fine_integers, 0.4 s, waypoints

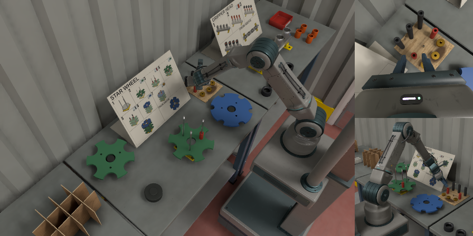R 650 7 90, 41 -42 -81, -71 -70 0, 42. Base. Camera -12 969 1308, 38 -47 -80, -76 -65 1
65000,664,9031,25675,-10736,8335,4192,0,0,0

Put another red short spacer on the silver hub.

66289,-426,3742,25612,-10705,8438,4192,3,1,1
